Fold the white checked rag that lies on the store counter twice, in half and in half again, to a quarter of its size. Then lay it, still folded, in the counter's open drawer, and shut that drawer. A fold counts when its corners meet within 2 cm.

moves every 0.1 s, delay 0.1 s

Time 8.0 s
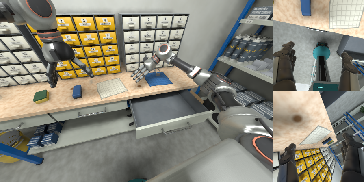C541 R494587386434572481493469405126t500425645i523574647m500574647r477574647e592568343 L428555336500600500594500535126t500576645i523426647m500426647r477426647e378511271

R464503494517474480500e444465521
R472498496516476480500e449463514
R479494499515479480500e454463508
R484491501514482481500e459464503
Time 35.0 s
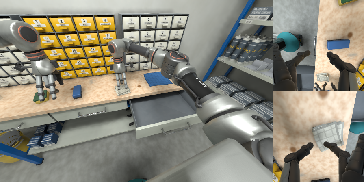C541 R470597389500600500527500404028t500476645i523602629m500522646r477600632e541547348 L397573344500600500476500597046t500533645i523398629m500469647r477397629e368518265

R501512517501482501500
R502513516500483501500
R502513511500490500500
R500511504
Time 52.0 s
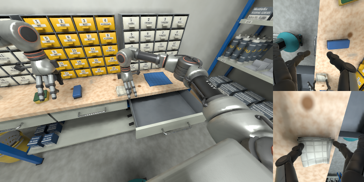C541 R482606378501600497540497409082t500449645i523602629m500549646r477603629e559552350 L397573344500600500476500597046t500533645i523398629m500469647r477397629e368518265

R504501503
R503501503
R503500503t500500499
R503500503
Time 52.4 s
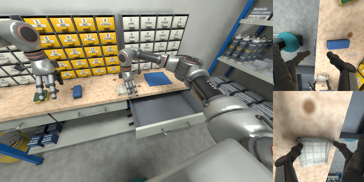C541 R484606379501600497540497409085t500446645i523602629m500549646r477603629e560552350 L397573344500600500476500597046t500533645i523398629m500469647r477397629e368518265

R503500503t500501500
R502499502t500501500
R501497500t500502500
R500493499502500500500
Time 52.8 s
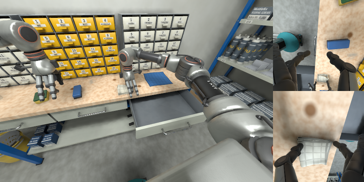C541 R485606380501600497540497409084t500447644i523602629m500549646r477603629e561552350 L397573343500600500476500597046t500533645i523398629m500469647r477397629e368518265

R500490499504500501500
R500493500
hold
hold
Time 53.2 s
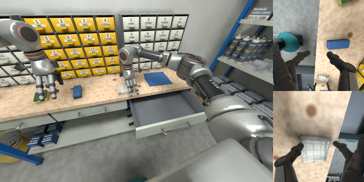C541 R485603380500600500540500408083t500448644i523602629m500549646r477603629e562550350 L397573344500600500476500597046t500533645i523398629m500469647r477397629e368519266

hold
hold
R500500501502503501500t500501501m500498501
R499500502503507502500t500505501i500498502m500492500r500498502
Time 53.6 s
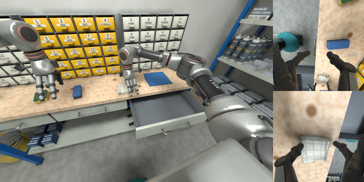C541 R485603380500600501540501408083t500448644i523602629m500549646r477603629e562550350 L397573343500600500476500597046t500533645i523398629m500469647r477397629e368518265

R499501503503508502500t500502500i500501500m500498500r500499500
R500503503503507501500t500503500i500500501m500497500
R500506502t500501500i500501500m500502500r500501499
R500508500500502500500
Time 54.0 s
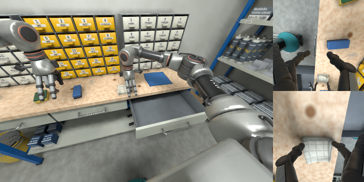C541 R484604381498600505530506405076t500451645i523602629m500545647r477601630e563550350 L397573343500600500476500597046t500533645i523398629m500469647r477397629e368518265

R500507500
R500504500
R500502500
hold
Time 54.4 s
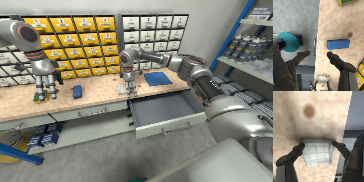C541 R485606381498600505529505404077t500451645i523602630m500546647r477603629e563552350 L397573344500600500476500597046t500533645i523398629m500469647r477397629e368518265

hold
Rt500510500
hold
Rt500509500
Rt500505500
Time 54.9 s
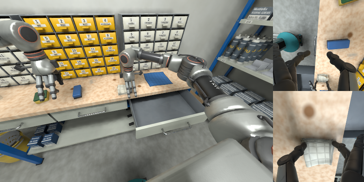C541 R485606381498600505529505404070t500458645i523602630m500546646r477603629e563552350 L397573344500600500476500597046t500533645i523398629m500469647r477397629e368518265

hold
hold
hold
hold
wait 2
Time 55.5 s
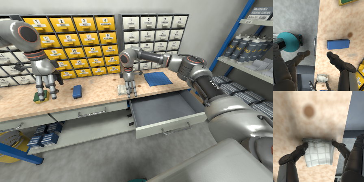C541 R485606381498600505529505404067t500461645i523602630m500546646r477603629e563552350 L397573344500600500476500597046t500533645i523398629m500469647r477397629e368518265

hold
hold
R500498498508499502500t500503500m500496500
R501495496514499504500t500509500m500491500
